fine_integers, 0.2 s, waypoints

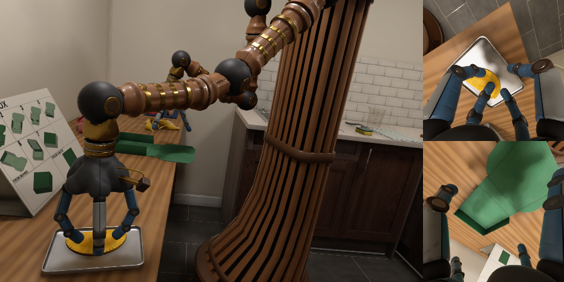R 520 -154 983, 26 -7 -96, 27 96 1, 195, tips 0 -110 179, 143 0 160, 1 110 178, -145 0 158. L 745 565 899, -1 2 -100, -5 100 2, 42, tips 0 54 177, 37 1 179, 0 -8 177, -37 0 179. Camera 733 1163 1297, -33 -90 -28, -94 30 13
51961,-15376,98289,3931,28436,-453,19540,0,-10964,17880,14314,25,16015,57,10971,17850,-14546,11,15813,74466,56511,89922,737,-31353,-342,4182,0,5357,17704,3743,52,17896,-2,-785,17739,-3725,-6,17904

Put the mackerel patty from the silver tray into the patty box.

49333,-14509,98760,3801,27614,-698,19510,0,-10888,17859,14707,25,15625,55,10961,17858,-14539,17,15837,74401,57528,89940,755,-31362,-468,4157,0,5397,17726,3730,76,17850,-2,-773,17738,-3744,4,17914
